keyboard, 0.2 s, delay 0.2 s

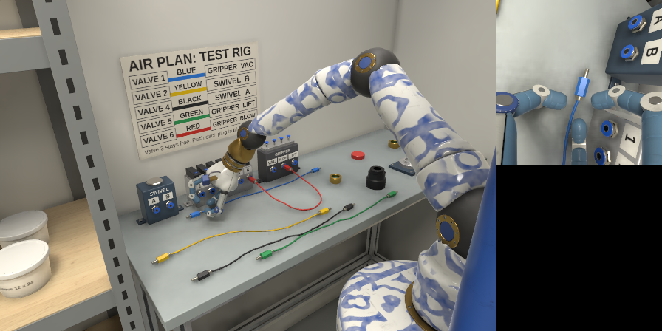R -151 503 847, -57 82 2, -37 -28 88, 31, tips 0 -24 133, 20 12 133, -21 11 133. Base. Camera 532, -2 41 91, 100 5 0

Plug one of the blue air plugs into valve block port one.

> a10 f6 w1 x1
